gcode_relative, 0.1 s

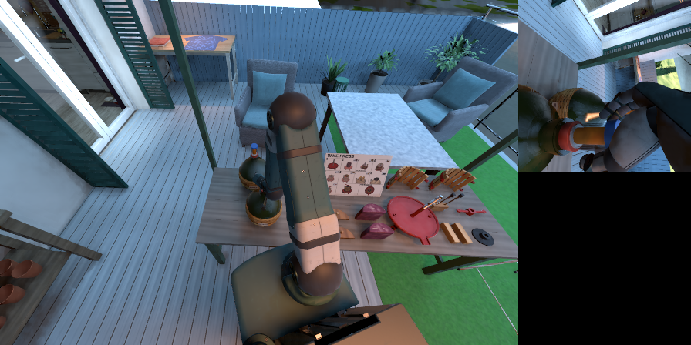R 506 -30 1044, 30 -41 -87, 87 48 7, 57, tips 15 11 124, 21 82 125, 4 83 125. Base. Head -17 52. Camera 12 151 1804, 59 -18 -78, -29 -96 0

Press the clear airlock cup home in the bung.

G91 G1 X0.1 Y-0.1 Z-2.5 A0.0 B0.0 C0.0 S56.8
